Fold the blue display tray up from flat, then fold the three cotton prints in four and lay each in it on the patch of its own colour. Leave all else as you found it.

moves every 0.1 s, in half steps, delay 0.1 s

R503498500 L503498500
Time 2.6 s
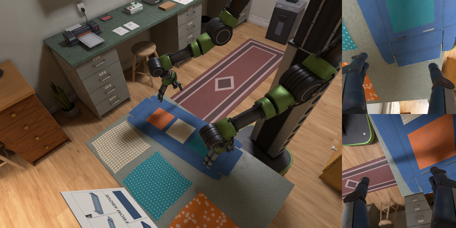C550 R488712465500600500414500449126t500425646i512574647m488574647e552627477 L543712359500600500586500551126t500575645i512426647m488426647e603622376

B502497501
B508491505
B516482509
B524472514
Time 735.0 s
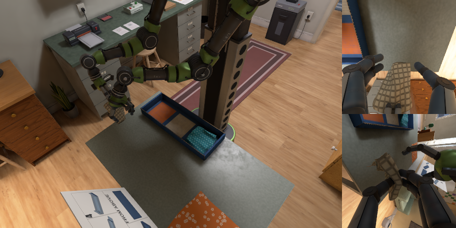C550 R414694438554549432530413462000t500491647i512507648m488507648e461652518 L430699413500600501425500434066t500542645i512459647m488459647e525651447

R609498502496498495500 L574470429500482497500
R608500500496498495500 L574472429500480497500
R605502500496500495500 L578478434500478497500
R606502502496500495500 L583486437500476497500
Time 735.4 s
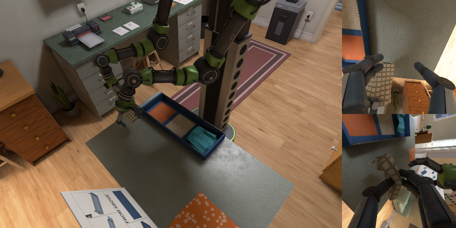C550 R432693437555547431529412463000t500491647i512507648m488507648e474658523 L442694401500600501432501426066t500542645i512459647m488459647e531654444

R608502500495500497500 L589490441499474498500
R609500502 L591492441499472498500
R608500500495500497500 L593492442499470498500
R606500502 L591492444499470498500
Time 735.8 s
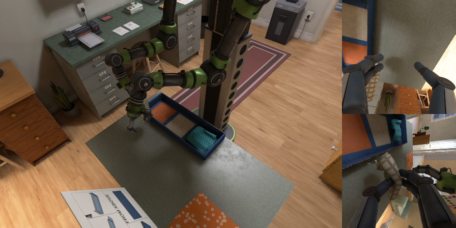C550 R450693437556545430528411465000t500491647i512507648m488507648e486661530 L457692391500600501444501417066t500542645i512459647m488459647e540657443

R606500502496498495500 L591494444499472498500
R605502500496498495500 L590494442500472500500
R604506490 L590494442500472500500
R601510477496500495500 L591494444500472500500
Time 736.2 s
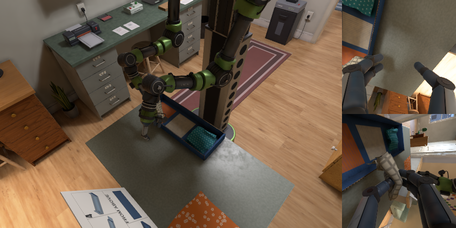C550 R467693436557542429526409467000t500491647i512507648m488507648e495662537 L471691381500600502458501409066t500542645i512459647m488459647e547659443

R599514468 L592494445499470498500
R598516464496500498500 L595496448500470497500
R598516464496500498500 L595498448500468497500
R598516464495500497500 L595500451500468497500
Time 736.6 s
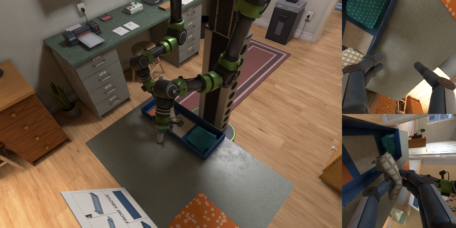C550 R483695430557541429525409468000t500491647i512507648m488507648e498662541 L486690372500600502473502404066t500542645i512459647m488459647e552660443

R595516464 L596500452499468498500
R595518464496500495500 L592500456499470498500
R594520462 L568500469499478498500
R591526462497500497500
